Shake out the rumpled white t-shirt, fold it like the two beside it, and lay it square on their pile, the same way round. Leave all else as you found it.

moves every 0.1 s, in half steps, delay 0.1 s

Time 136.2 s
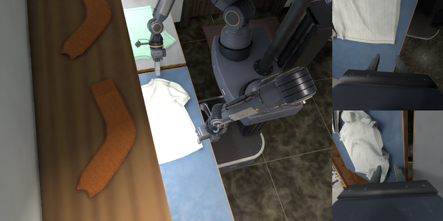C564 R514858474509577437488563576042e539763562 L564832375492600497593508535045e609706371

R507470507513476507500
R508474500514474506500
R510474501514472506500
R510472501514472506500
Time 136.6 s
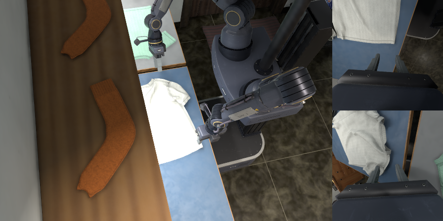C564 R515852476516583447472555578045e540754559 L564832375492600497593508534045e608706371

R510470501514472506500
R510470501514472506500
R508472503514472506500
R507472501514472506500
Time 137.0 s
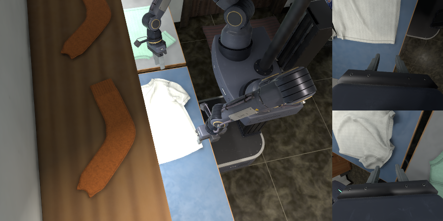C564 R517846477522589460452545576045e538746553 L564832375492600497593508534045e608706371

R507474501514474506500
R510478496510472507500
R514484489506470509500
R514484486503470511500
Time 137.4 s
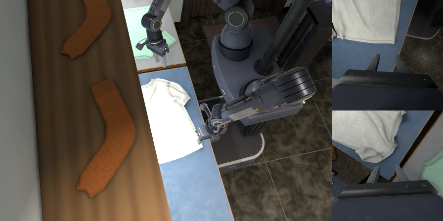C564 R519841476524593473435536567045e538741547 L564832375492600497593508534045e609706371

R513484484503470511500e496494487
R516484484503470508500e496496487
R516486484503472508500
R511486486501472510500
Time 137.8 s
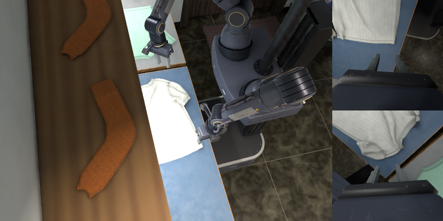C564 R521838473522596480419529551045e537738544 L564832375492600497593508535045e609706371

R511484486501470510500
R513484487504470510500
R513484487504472510500
R513484487501472510500
